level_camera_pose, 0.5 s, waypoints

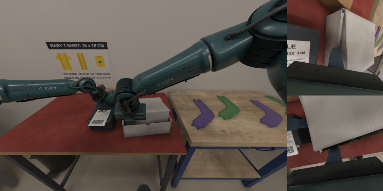R -47 328 304, 0 94 34, 100 0 -1, 0. L -122 338 397, 55 81 20, 83 -55 -3, 0. Base. Head 0 32. Camera 430, 0 52 85, 100 0 0
R488582326500594534600500499000 L470584349555581520583445497000 B500500500 E500500

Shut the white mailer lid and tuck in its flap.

R489580324500594534600500499002 L470587349554582519584446497000 E501501
